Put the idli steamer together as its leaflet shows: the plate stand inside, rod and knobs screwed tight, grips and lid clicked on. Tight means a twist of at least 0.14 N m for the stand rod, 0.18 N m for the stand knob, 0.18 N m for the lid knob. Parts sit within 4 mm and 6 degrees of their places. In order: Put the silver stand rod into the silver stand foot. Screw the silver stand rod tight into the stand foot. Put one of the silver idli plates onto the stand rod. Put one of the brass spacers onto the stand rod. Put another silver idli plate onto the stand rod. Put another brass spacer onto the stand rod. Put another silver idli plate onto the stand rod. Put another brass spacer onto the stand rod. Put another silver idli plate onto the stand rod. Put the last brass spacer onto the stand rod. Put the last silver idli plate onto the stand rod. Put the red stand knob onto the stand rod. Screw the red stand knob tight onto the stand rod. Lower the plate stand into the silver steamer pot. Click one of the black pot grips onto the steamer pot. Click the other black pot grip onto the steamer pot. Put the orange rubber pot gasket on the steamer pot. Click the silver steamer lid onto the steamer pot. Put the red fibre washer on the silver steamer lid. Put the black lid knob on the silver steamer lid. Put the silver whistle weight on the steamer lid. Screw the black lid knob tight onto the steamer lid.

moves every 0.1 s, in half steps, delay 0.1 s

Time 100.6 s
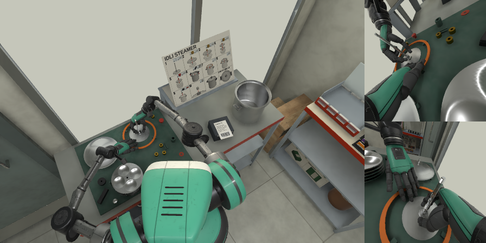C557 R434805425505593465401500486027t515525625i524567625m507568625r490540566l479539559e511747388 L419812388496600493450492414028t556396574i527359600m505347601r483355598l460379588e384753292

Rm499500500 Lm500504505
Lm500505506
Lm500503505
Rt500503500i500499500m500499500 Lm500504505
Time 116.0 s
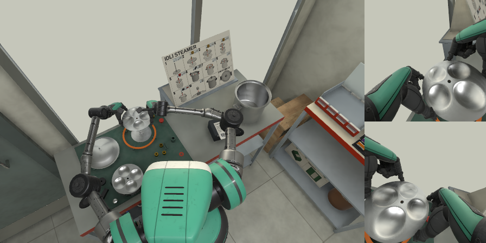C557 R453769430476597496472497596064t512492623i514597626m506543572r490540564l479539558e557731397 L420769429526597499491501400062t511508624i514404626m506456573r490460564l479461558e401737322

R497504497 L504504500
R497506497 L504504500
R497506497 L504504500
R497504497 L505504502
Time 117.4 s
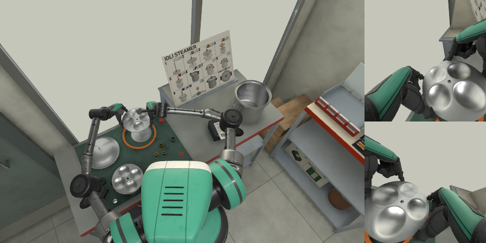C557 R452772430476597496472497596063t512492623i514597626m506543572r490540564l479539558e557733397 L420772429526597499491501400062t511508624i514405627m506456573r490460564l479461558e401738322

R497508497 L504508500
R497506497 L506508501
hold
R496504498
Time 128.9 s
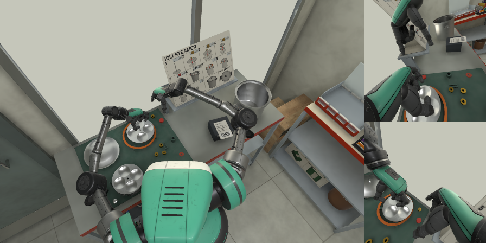C557 R468747432483597483430500572059t515496625i515597626m506543572r490540564l479539558e570725393 L450769413523595480435500424023t517480606i517427607m506456574r490460566l478461559e405740326

L590566462496544494500t500501500i500501500r500500499
L570590468497534497500m500500499l501500499
L548606478499524497500t500498500i500501500m500500501r500500501l501500500
L527610488499514497500t500501500m501500500r500499500
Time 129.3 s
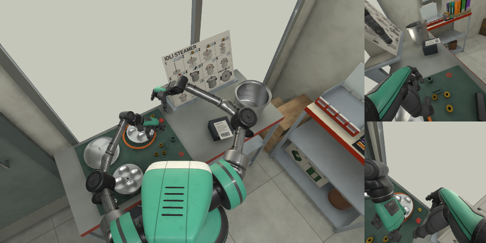C557 R468746432483597483429500571059t515496625i515597626m506543572r490540564l479539558e570725393 L467784405519594472416500446023t516480606i517428607m506456573r490460565l479461559e412747329

L513604495t500501500
L503578497500502500500t500498500m500500501r500500501e512528497
L501550498t500501500m499500500r500501500e505514498
L500524500t500501500m500500499r500500499l500500499
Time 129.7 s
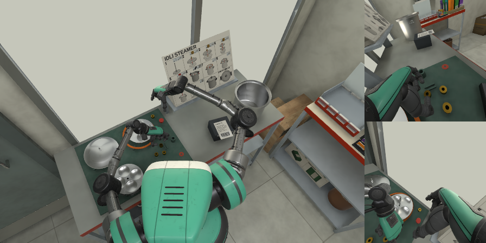C557 R468746432483597483429501571059t515496625i515597626m506543572r490540564l479539558e570725393 L470804404518594470413501450021t516479606i517429607m506456574r490460566l479461559e417757328

Lt500501500i500501500
L500500500t500499500
Lm500500499r500500499
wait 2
L500516500t500498500i500499500m500500502r500500502l500500501
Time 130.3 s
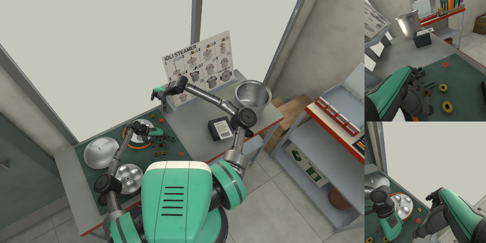C557 R468746432483597483429500571059t515496625i515597626m506543572r490540564l479539558e570725394 L470805404518594470413501450021t516479606i517430607m506456572r490460564l479461558e417757328

L500532500500498500500
L500538500
L500530500
L500518500
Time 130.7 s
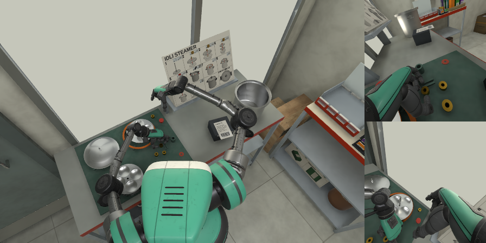C557 R468746432483597483429501571059t515496625i515597626m506543572r490540564l479539558e570725394 L470811404518594470414501450019t516477606i517429607m506456574r490460566l479461559e418759328

Li499500501
hold
hold
Lt501496500i500502503
Lt501495500
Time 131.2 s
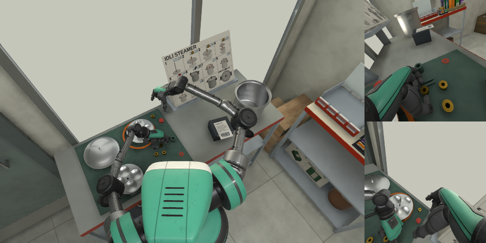C557 R468746432483597483429500571059t515496625i515597626m506543572r490540564l479539558e570725393 L470812404519594471414502450018t516477606i517431605m506456574r490460566l479461559e419760328

Li500502503
Li500503502
Lt500503500
Li500503502
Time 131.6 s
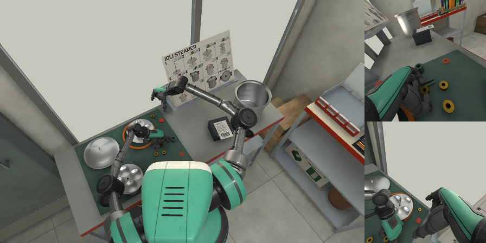C557 R468746432483597483429500571059t515496625i515597626m506543572r490540564l479539558e570725394 L470812404519594471414502450014t517473606i518432606m506456574r490460566l479461559e419760328

Li500503502
Li500503502
L495510496i500504501
L495506496t500499500i500499501
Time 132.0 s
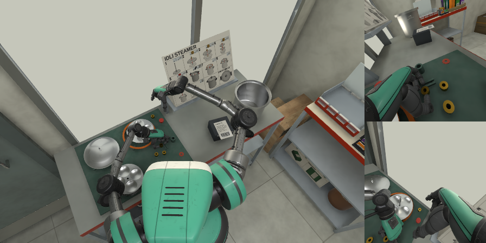C557 R468746432483597483429500571059t515496625i515597626m506543572r490540564l479539558e570725394 L471811404519594471414502450016t517476606i518434606m506456574r490460566l479461559e419760328

L495498496t500496499i500501500m500500499r500500499l500500499
L495486496t500494498i500504499m500500497r500500497l501500497
L498458499t500494499i500505499
L500430500t500495499i500505499m500500497r500500497l501499497
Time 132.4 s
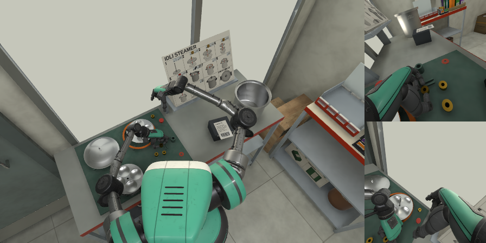C557 R468746432483597483429501571059t515496625i515597626m506543572r490540564l479539558e570725394 L470808404518594470414501449009t517471605i518437606m506456572r490460564l479461557e418759328

L501404498t500501502i500500502m500500503r500500502l500500503e480460504
L500386500501498498500t500499501i500502502e478450505
L493378506501492498500t500498501i500503502
L482382511500484500500t500496500i500505500
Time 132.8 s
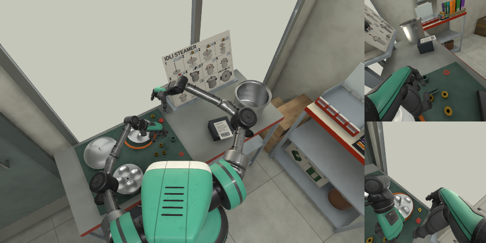C557 R468746432483597483429500571059t515496625i515597626m506543572r490540564l479539558e570725393 L469785405520594472415502447005t517469606i518440608m507456574r490460566l479461560e413749329

L463394523500466500500t500496500i500505500
L445412534500450500500t500496500i500505500
L435442541501440498500i500505500
L429470545501434498500t500498500i501505500e460478473
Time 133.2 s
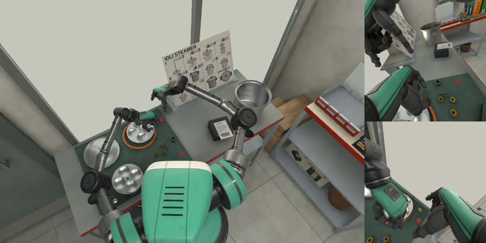C557 R468746432483597483429500571059t515496625i515597626m506543572r490540564l479539558e570725393 L461768411526594478432502426000t517464606i519445608m507456575r490460566l479461560e408743327

L428490546500432500500t500498500
L431498545500432500500t500497500
L434504543500436500500t500496500
L441508539500442500500t500496500
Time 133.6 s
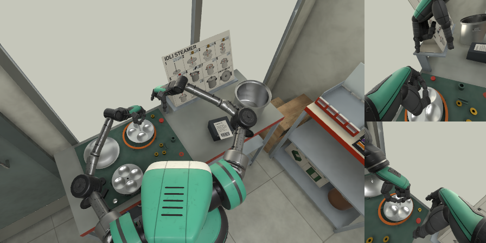C557 R468746432483597483429500571059t515496625i515597626m506543572r490540564l479539558e570725393 L445766422534594495481501402000t517461607i519448608m507456575r490460566l479461560e400739321

L460520526500460500500t500500499i500501499
L482532511502480501500t500498498i500504498m500500499l500500499
L494526504t501495497i501506496m500500497r500500497l500500497
Lt501493497i501506496l501500497
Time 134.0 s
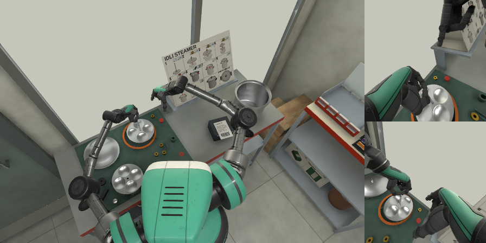C557 R468746432483597483429500571059t515496625i515597626m506543572r490540564l479539558e570725393 L439770426535594502500502400000t517461606i519449608m507456574r490460566l479461559e399739320

Lm500500497r500500497
Lt501494497m500500497r500500497l501499498
Lm500500497l500500498
Lm500500497r500500497l500500498
Lm500500497r500500497l500500498
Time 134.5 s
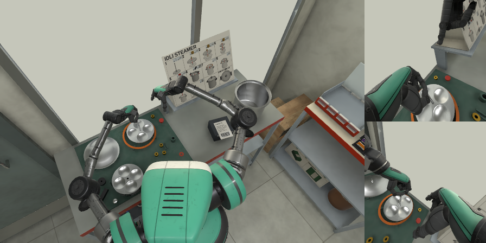C557 R468746432483597483429500571059t515496625i515597626m506543572r490540564l479539558e570725393 L439771426534594502500502400000t517460606i519450607m507456569r491460561l479460555e399740320

Lm500500497l500499498
Lm500500497r500499498l500499498
Lm500500497l500499498
Lr499499498
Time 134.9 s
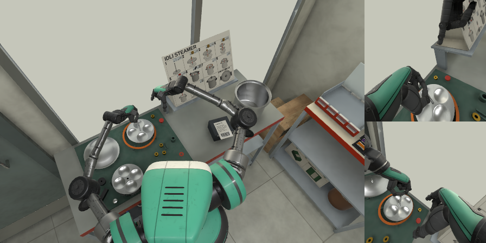C557 R468746432483597483429500571059t515496625i515597626m506543572r490540564l479539558e570725393 L439771426534594502500502400000t517460606i519450607m507456564r491459558l479459552e399740320

Lm500499498r499499499l500499499
Lr499499499l500499499
Lr500498499
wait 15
L513492491500512500500t501495497i501504497
L528488482500526500500t501503499i500496499m500500502r500502502l500501501
